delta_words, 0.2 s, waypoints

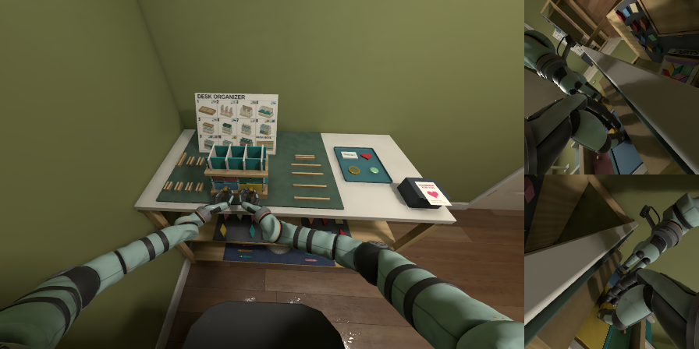R -50 571 444, 2 0 100, -100 0 2, 11, tips 13 25 104, 17 47 105, 3 50 105. L -153 574 450, 9 -6 99, -100 0 9, 8, tips 12 -28 103, 17 -46 104, 3 -52 105. Base. Camera 1430, 0 73 69, 100 0 0

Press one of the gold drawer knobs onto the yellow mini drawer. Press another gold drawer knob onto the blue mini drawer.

R right 1 away 2 close 10t499513496i500495498m500493497 L right 1 away 3 close 8t498484494i500503499m501513494 B500500500
